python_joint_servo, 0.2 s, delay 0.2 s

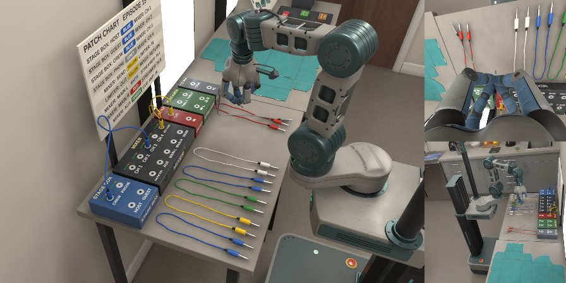R joints -29 49 -10 118 21 66 -78, 457 -75 1052, 3 -16 -99, 77 63 -8, 7, tips 0 -12 153, 8 0 152, 0 14 156, -14 0 155. Torso joints 588. Base. Camera 215 845 1758, 24 -69 -68, -94 -35 2
arm.servo_j([-0.513, 0.852, -0.176, 2.063, 0.358, 1.147, -1.362])
arm.gripper.move(0.007)
arm.move_thumb(0.000, -0.012, 0.153)
arm.move_index(0.008, 0.000, 0.152)
arm.move_middle(0.000, 0.014, 0.156)
arm.move_ring(-0.014, 0.000, 0.155)
torso.move(0.588)
base.move(0.000, 0.000, 0.000)

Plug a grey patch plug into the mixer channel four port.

arm.servo_j([-0.596, 0.868, -0.238, 1.999, 0.205, 1.100, -1.240])
arm.gripper.move(0.000)
arm.move_thumb(0.000, -0.008, 0.151)
arm.move_index(0.003, 0.000, 0.149)
arm.move_middle(0.000, 0.001, 0.148)
arm.move_ring(-0.001, 0.000, 0.148)
